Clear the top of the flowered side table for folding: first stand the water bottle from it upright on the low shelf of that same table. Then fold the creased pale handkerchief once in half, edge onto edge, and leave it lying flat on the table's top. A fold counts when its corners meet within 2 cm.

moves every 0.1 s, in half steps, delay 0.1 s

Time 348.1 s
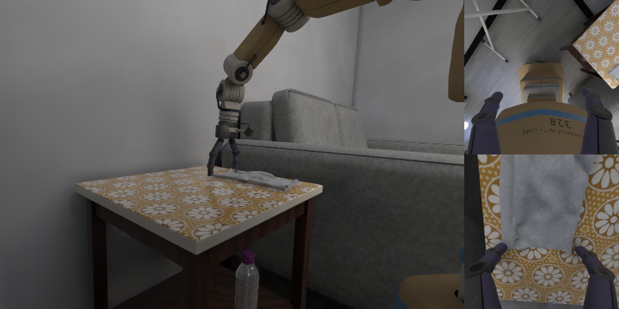C506 R498533441494600500444497417116t500434646i500566647e537424412 L523433278500600500493500600126t500575646i500426647e556368228

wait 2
R502498498
hold
Rt500500501
hold
Ri500492500
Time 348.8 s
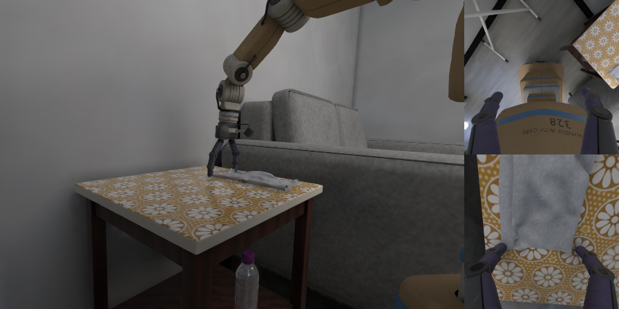C506 R498533441494600501444497417116t500433646i500566647e537424412 L523433278500600500493500600126t500575646i500426647e556368228

Ri500482501
R502498498i500483500
Ri500486499
Ri500493499
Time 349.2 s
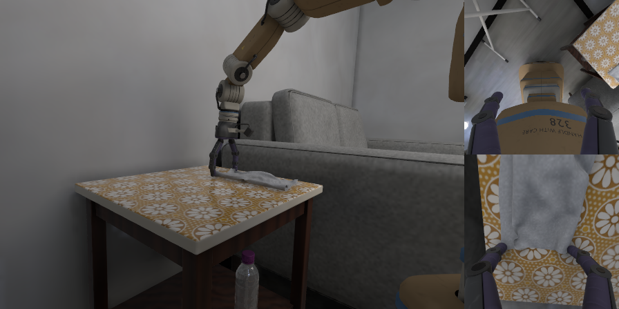C506 R498533441494600501444497417100t500433646i500549647e537424411 L523433278500600500493500600126t500575646i500426647e556368228

hold
hold
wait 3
Ri500517500
hold
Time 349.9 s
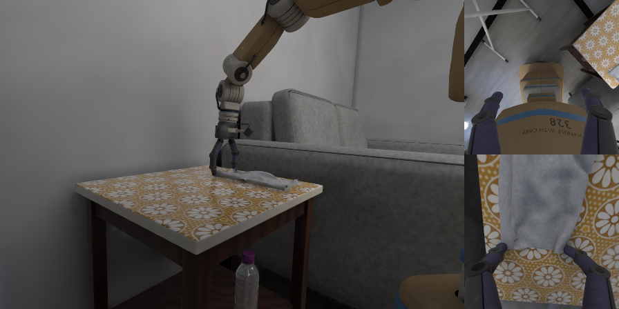C506 R498533441494600501444498417095t500434647i500545646e536424411 L523433278500600500493500600126t500575646i500426647e556368228

Ri500514500
hold
hold
hold
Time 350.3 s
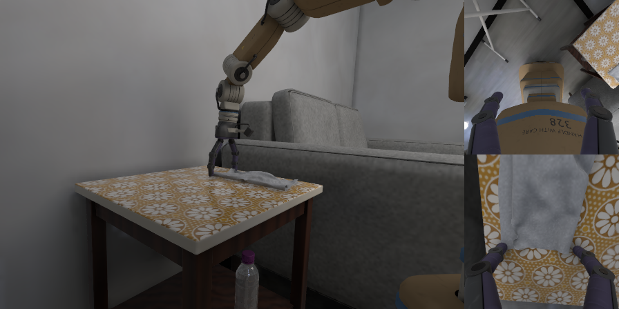C506 R498533441494600501444498417112t500434647i500562647e536424411 L523433278500600500493500600126t500575646i500426647e556368228

hold
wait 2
R501488496500500500500t500513500i500489500
R501480494
R499474494t500511500i500489500
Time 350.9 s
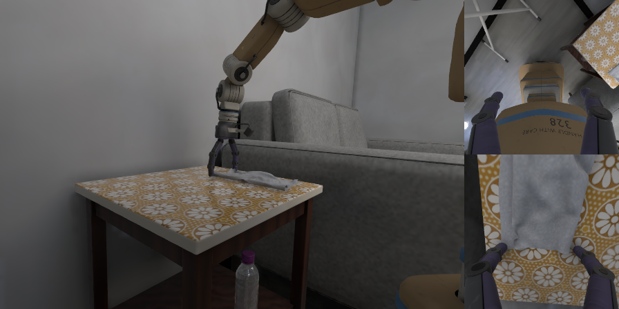C506 R498533441494600501444498417107t500436647i500560647e537424411 L523433278500600500493500600126t500575646i500426647e556368228

R499474494500498500500t500506500i500489500
R500482492i500489500
R500490492500500498500t500505500i500488500
R499496494t500507500i500488500
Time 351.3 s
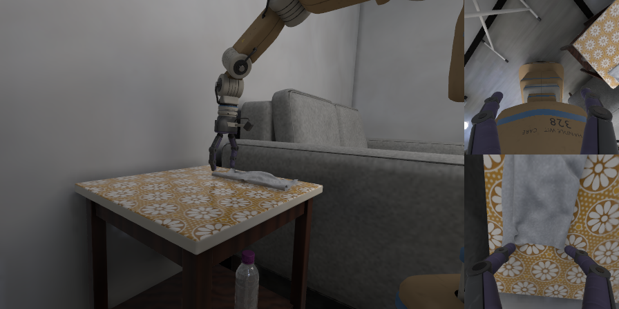C506 R497529439494600501445498417078t500449647i500543647e537421411 L523433278500600500493500600126t500575646i500426647e556368228

R499496496t500509500i500488500
R499496494502500500500t500509500i500488500
R499494494t500508500i500488500
R499494494t500511500i500487500
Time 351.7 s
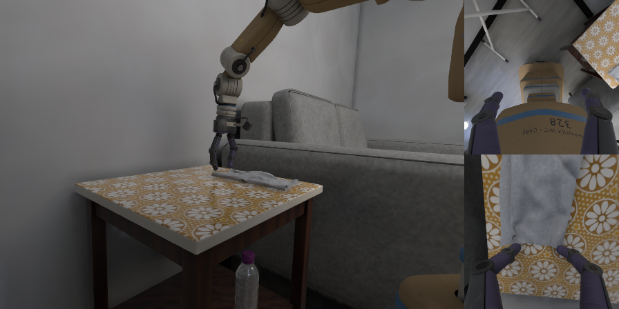C506 R497529439495600502444499417056t500458647i500531647e536421411 L523433278500600500493500600126t500575646i500426647e556368228

R499496494t500512500i500487500
R501496494t500513499i500487499
R501496494t500514499i500494499
R499496494t500513500i500494500
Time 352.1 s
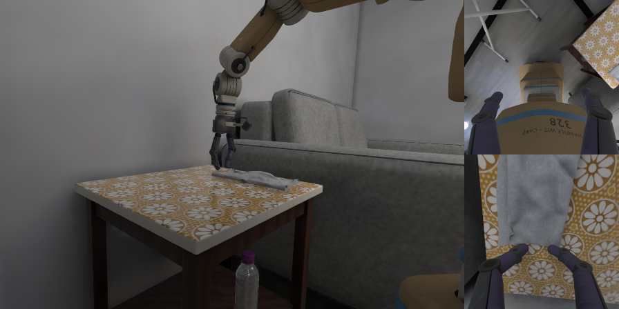C506 R496529438495600502444499417027t500472647i500516647e536420411 L523433278500600500493500600126t500575646i500426647e556368228

R499496494t500512500
R499496494t500502499i500494498
R499494494t500509496i500484493
R499494494t500504499i500496498
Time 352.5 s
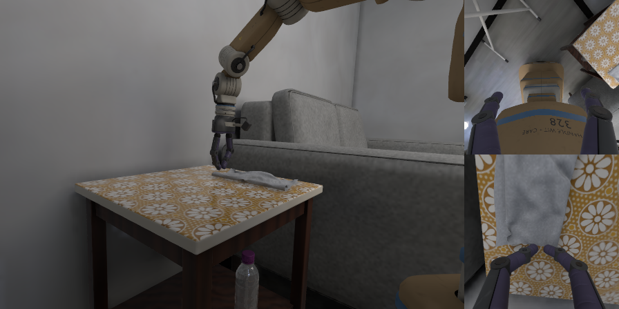C506 R495529436495600502444499417006t500486645i500508646e536420410 L523433278500600500493500600126t500575646i500426647e556368228

R499496496t500509497i500491496
R499496494t500508498i500492497
R499496494t500499502i500506503
R499496494t500499500i500502501
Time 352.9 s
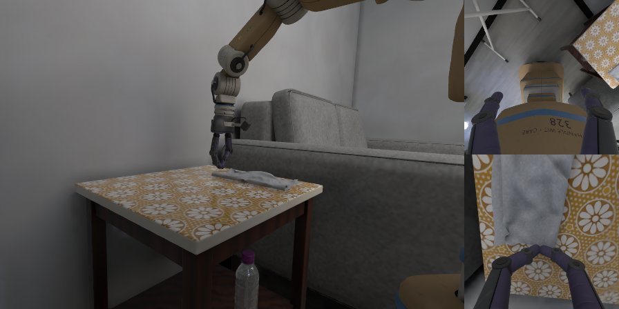C506 R495529436495600502444499417000t500491644i500503644e535420410 L523433278500600500493500600126t500575646i500426647e556368228

R499496494t500499501i500506502
R499496494
R499496494
R501496494
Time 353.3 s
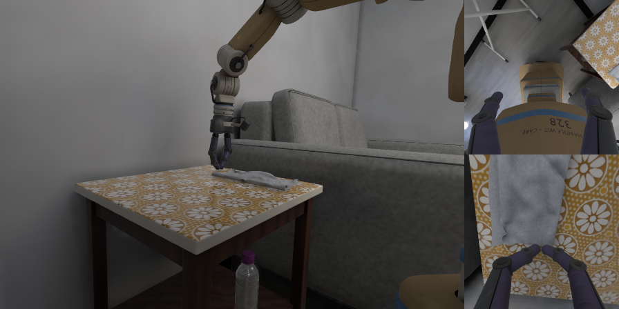C506 R494529435495600502444499417003t500490646i500509646e535420410 L523433278500600500493500600126t500575646i500426647e556368228

R501494494
R499494494
R499496494
R499496494
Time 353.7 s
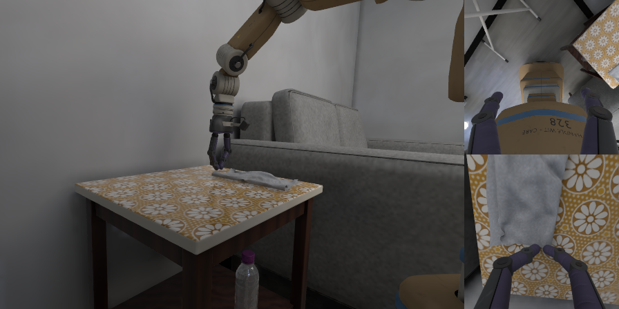C506 R494529434495600502444499417004t500490646i500510646e535419409 L523433278500600500493500600126t500575646i500426647e556368228

R499496494
R499496494
R499496496
R499496496
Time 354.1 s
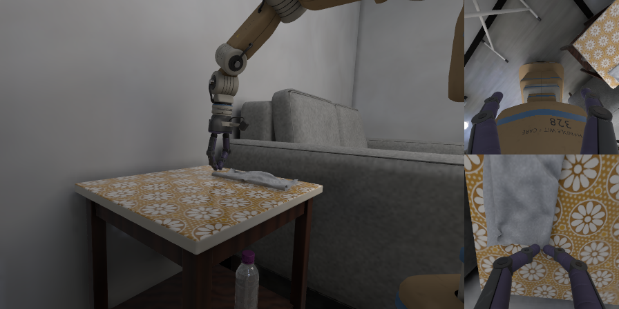C506 R493529433495600502444499417004t500490646i500510646e534419409 L523433278500600500493500600126t500575646i500426647e556368228

R499496494
R499494494
R499494494
hold
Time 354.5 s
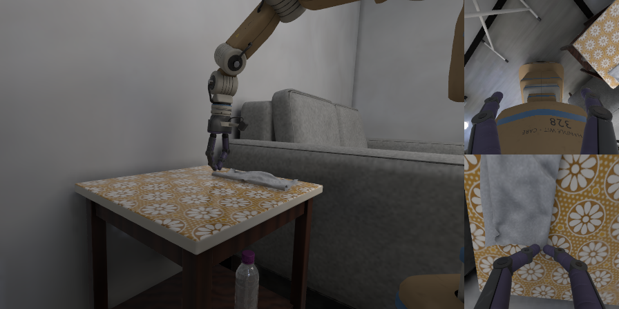C506 R493529432495600502444499417004t500490646i500510646e534419409 L523433278500600500493500600126t500575646i500426647e556368228

hold
hold
R504502499
R506508499502500498500
R506508501
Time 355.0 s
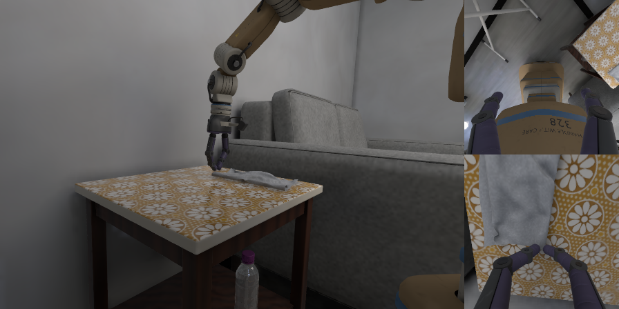C506 R493529432495600502444499417004t500490646i500510646e534419409 L523433278500600500493500600126t500575646i500426647e556368228

R505508503
R507508504
R505508503
hold
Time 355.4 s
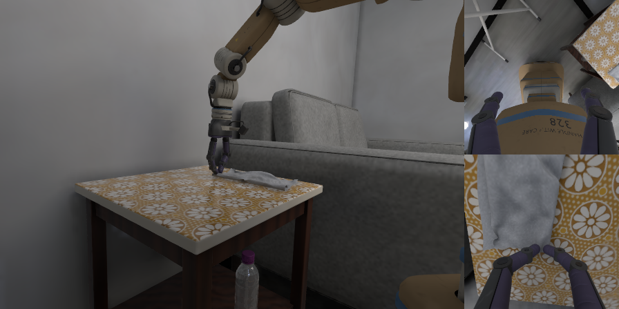C506 R494532432496600503444500417004t500490646i500510646e533421409 L523433278500600500493500600126t500575646i500426647e556368228

hold
hold
R502496498
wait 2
R502498498
hold
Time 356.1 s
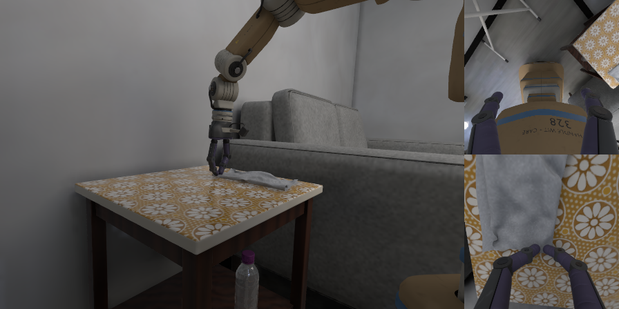C506 R494533433496600503444500417004t500490646i500510646e533422409 L523433278500600500493500600126t500575646i500426647e556368228

R502500498
hold
R500500498
hold
Rt500499500
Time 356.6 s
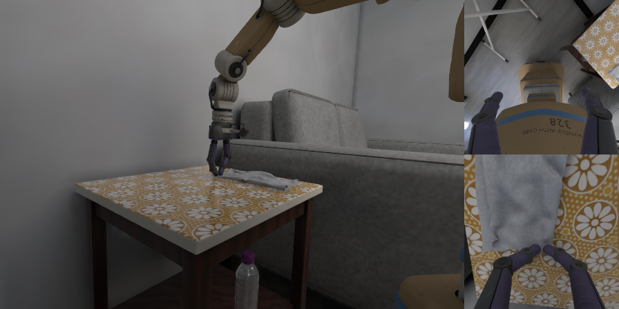C506 R494534433496600503444500417003t500490646i500510646e533423409 L523433278500600500493500600126t500575646i500426647e556368228

Rt500499501
hold
Rt500499501
R502500498t500491501i500507501
R504500501t500477500i500522500
R505498503t500466499i500538499
R507498506t500452497i500549497
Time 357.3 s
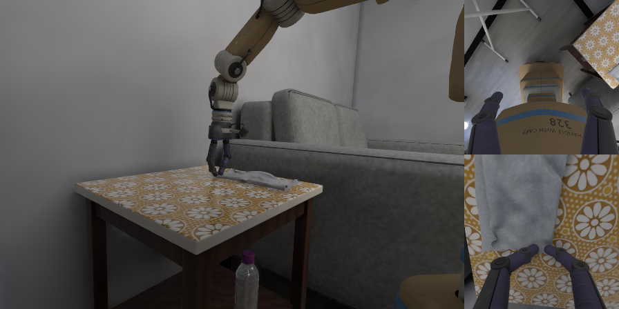C506 R494534433496600503444500417026t500478646i500520646e533423409 L523433278501600500493500600126t500575646i500426647e556368228

R505498503t500456493i500543494
R505498503t500486499i500532494
R505496505502500498500t500506503i500504500
R507496506t500513504i500488504
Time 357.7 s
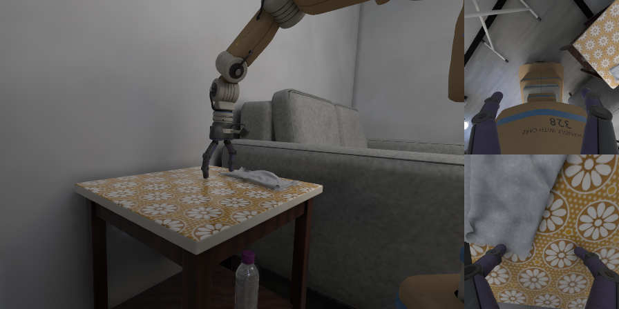C506 R495534434496600503444500417116t500436643i500569642e533423409 L523433278500600500493500600126t500575646i500426647e556368228

R505496503t500508502i500484504
R505498503i500489503
R507500506t500502500i500493501
R507500506t500502500i500493501
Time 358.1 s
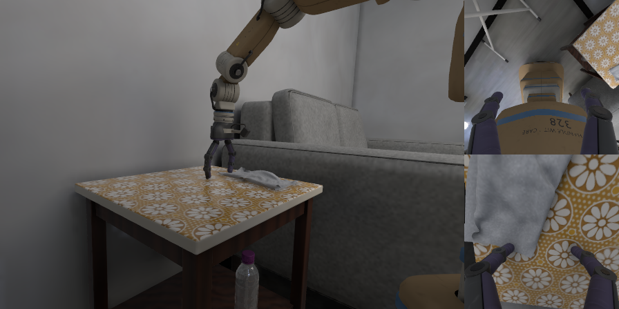C506 R495534435496600504444501417094t500446646i500557646e533423409 L523433278500600500493500600126t500575646i500426647e556368228

R507498506i500492501
R509498506
R509500506i500492501
R507498506
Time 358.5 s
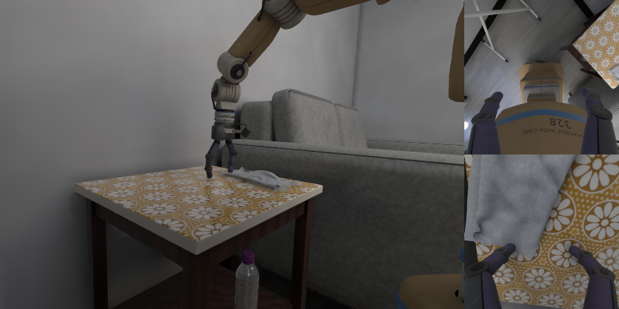C506 R496534436496600503444501417090t500448646i500554646e534423410 L523433278501600500493500600126t500575646i500426647e556368228

R507498506i500492502
R507498506
R509500506t500499500
R509500506i500493501
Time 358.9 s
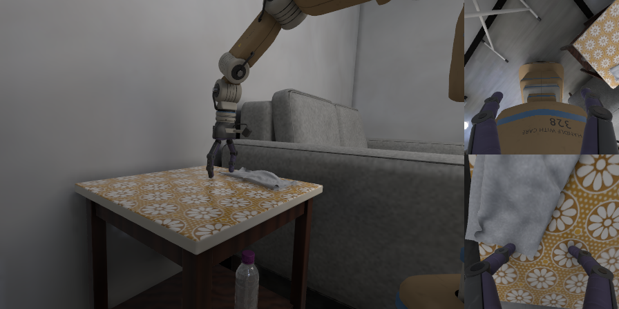C506 R497534437496600503444500417089t500448646i500553647e535424410 L523433278500600500493500600126t500575646i500426647e556368228

R509498506i500492501
R509498506
R509498506
R509498506
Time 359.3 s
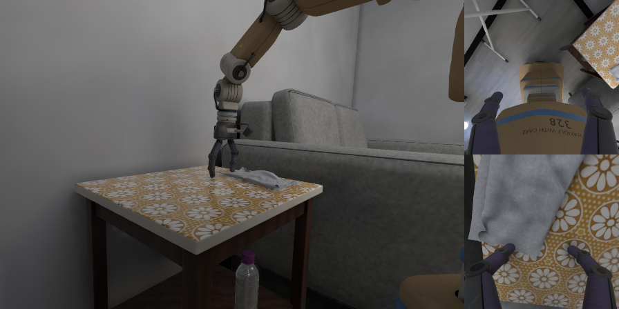C506 R498533439496600503444500417088t500447646i500552647e535424411 L523433278500600500493500600126t500575646i500426647e556368228

R509498506i500494500
R507500506
R507498506
R507498506i500496500
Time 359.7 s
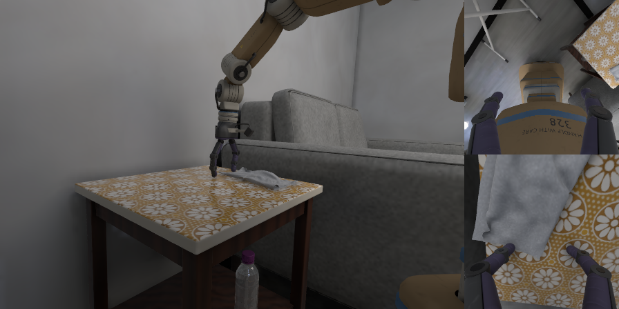C506 R498534440496600503444500417086t500447646i500550647e536424411 L523433278500600500493500600126t500575646i500426647e556368228

R507498506
R509498506i500498500
R509498506
Ri500498500
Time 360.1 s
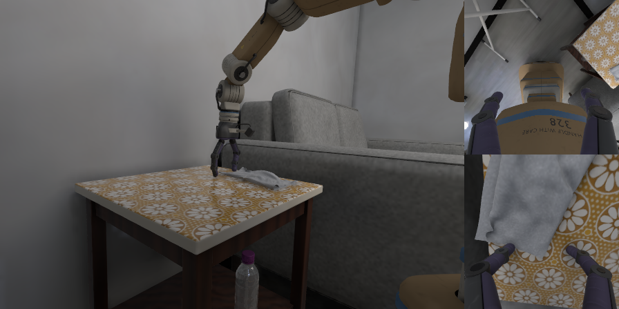C506 R499534441496600503444500417086t500447646i500550647e536424411 L523433278500600500493500600126t500575646i500426647e556368228

Ri500498500
hold
Ri500499500
R502494498500500500500i500499501
R505484497498502502500
R507474495495502505500i500500501
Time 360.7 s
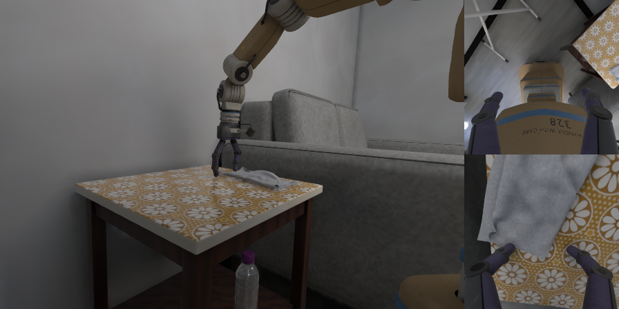C506 R500533441496600503444500417087t500447646i500550647e537424411 L523433278501600500493500600126t500575646i500426647e556368228

R515476489492502507500i500501500
R520488482493500505500i500502499
R516502483495500503500
R510512490
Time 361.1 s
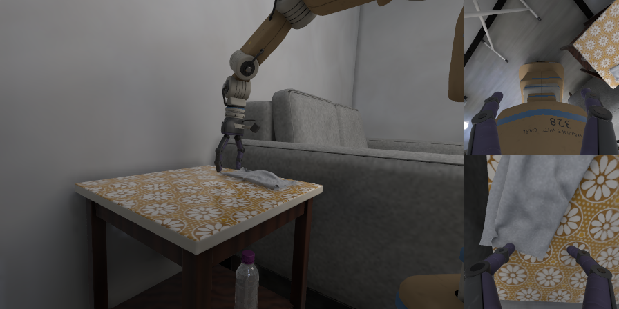C506 R502531439492600498444494418087t500447646i500551647e542421414 L523433278500600500493500600126t500575646i500426647e556368228

R506508493
hold
hold
hold
hold
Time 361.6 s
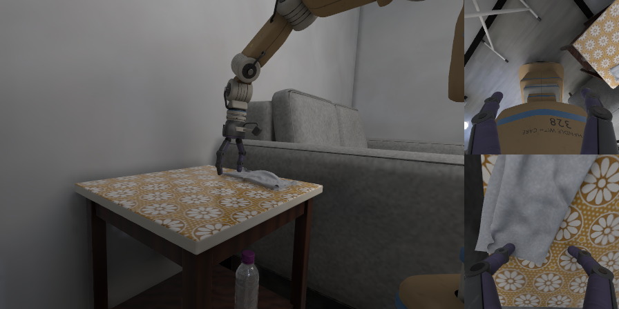C506 R503532438492600498444494418088t500447646i500552646e543422415 L523433278500600500493500600126t500575646i500426647e556368228

R502496498
R502498498
hold
R500498498
R499498496
R496498491
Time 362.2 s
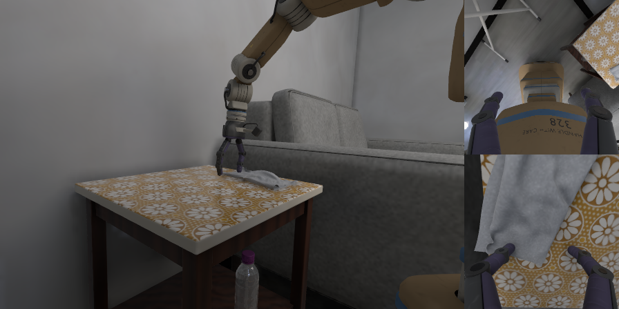C506 R503533438492600498444494418088t500447646i500552646e543422415 L523433278500600500493500600126t500575646i500426647e556368228

R493498486
R490496481t500502501
R488496479
R485496476
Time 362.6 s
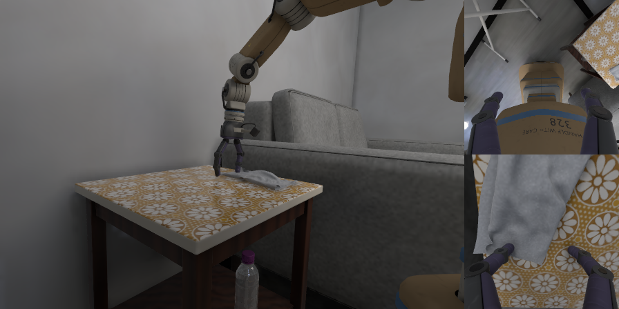C506 R501533435492600498444494418089t500446646i500552646e541422413 L523433278500600500493500600126t500575646i500426647e556368228

R485496476
R485496476t500502500
R485496476
R485496476t500502500
